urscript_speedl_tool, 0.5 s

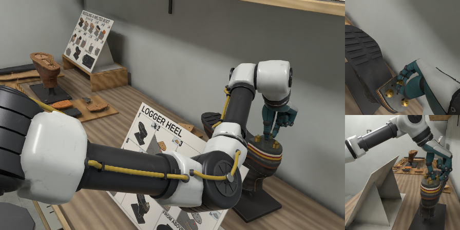R 288 420 762, 0 100 -1, 58 1 81, 10, tips 17 34 124, 24 60 125, 6 58 125, -10 40 59, -21 39 53. Base. Camera 658, 2 44 90, 100 -4 0

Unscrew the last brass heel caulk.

speedl(in_tool([-0.001, 0.003, -0.003, -0.01, 0.00, -1.29]), a=5)
rq_move(255)
set_thumb([0.000, 0.000, 0.000])
set_index([0.000, 0.000, 0.000])
set_middle([0.000, 0.000, 0.000])
set_ring([0.000, 0.002, -0.002])
set_little([-0.001, 0.002, -0.002])
set_base([0.000, 0.000, 0.000])
